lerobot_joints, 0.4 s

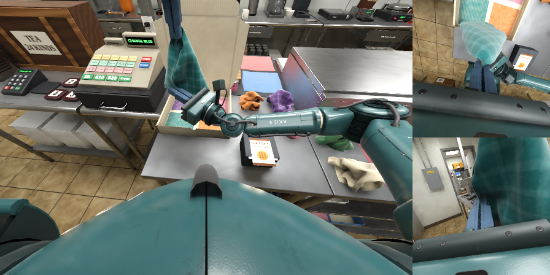R joints 75 29 -99 112 -53 -35 -56, 474 99 254, 54 82 18, 83 -55 0, 2. L joints 126 15 -101 67 -57 103 47, 487 70 397, 0 0 -100, -10 -100 0, 3. Torso joints 435. Base. Head 0 52. Camera 104 0 496, 62 0 -79, 0 -100 0
{"right_j1.pos": 75.1, "right_j2.pos": 29.3, "right_j3.pos": -99.1, "right_j4.pos": 112.2, "right_j5.pos": -52.5, "right_j6.pos": -35.1, "right_j7.pos": -56.1, "right_grip.pos": 2, "left_j1.pos": 126.3, "left_j2.pos": 14.8, "left_j3.pos": -100.7, "left_j4.pos": 67.0, "left_j5.pos": -57.3, "left_j6.pos": 103.2, "left_j7.pos": 47.0, "left_grip.pos": 2, "t1.pos": 434.9, "forward.pos": 0.0, "left.pos": 0.0, "turn_left.pos": 0.0, "pan.pos": 0.0, "tilt.pos": 52.0}

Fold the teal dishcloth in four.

{"right_j1.pos": 94.5, "right_j2.pos": 33.5, "right_j3.pos": -106.6, "right_j4.pos": 117.6, "right_j5.pos": -27.4, "right_j6.pos": -25.5, "right_j7.pos": -63.4, "right_grip.pos": 0, "left_j1.pos": 124.0, "left_j2.pos": 20.9, "left_j3.pos": -99.2, "left_j4.pos": 72.7, "left_j5.pos": -60.3, "left_j6.pos": 102.4, "left_j7.pos": 32.1, "left_grip.pos": 0, "t1.pos": 434.9, "forward.pos": -0.2, "left.pos": 0.0, "turn_left.pos": 0.0, "pan.pos": -0.1, "tilt.pos": 51.9}
